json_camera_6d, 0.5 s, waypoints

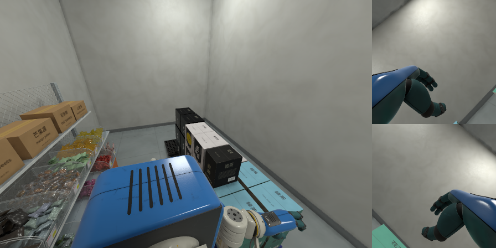R 456 500 74, 60 55 58, 67 -75 1, 44, tips 15 17 124, 21 76 126, 4 76 125. L 339 346 403, 66 62 42, -73 66 17, 44, tips 15 -18 124, 21 -76 125, 4 -77 125. Base. Head 72 25. Camera 1567, 0 -91 -42
{"right": {"position": [0.456, 0.500, 0.074], "rotation": [-0.437, -0.378, 0.816, 0.666, -0.746, 0.011], "gripper": 0.044, "thumb": [0.015, 0.017, 0.124], "index": [0.021, 0.076, 0.126], "middle": [0.004, 0.076, 0.125]}, "left": {"position": [0.339, 0.346, 0.403], "rotation": [0.173, 0.418, -0.892, -0.730, 0.662, 0.169], "gripper": 0.044, "thumb": [0.015, -0.018, 0.124], "index": [0.021, -0.076, 0.125], "middle": [0.004, -0.077, 0.125]}, "base": [0.000, 0.000, 0.000], "head": [1.256, 0.437]}

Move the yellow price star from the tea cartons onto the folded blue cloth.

{"right": {"position": [0.454, 0.499, 0.075], "rotation": [-0.437, -0.374, 0.818, 0.665, -0.746, 0.014], "gripper": 0.044, "thumb": [0.015, 0.017, 0.125], "index": [0.021, 0.076, 0.126], "middle": [0.004, 0.076, 0.125]}, "left": {"position": [0.338, 0.346, 0.404], "rotation": [0.167, 0.410, -0.897, -0.733, 0.660, 0.166], "gripper": 0.044, "thumb": [0.015, -0.018, 0.124], "index": [0.021, -0.077, 0.125], "middle": [0.004, -0.077, 0.125]}, "base": [0.000, 0.054, 0.000], "head": [1.254, 0.438]}
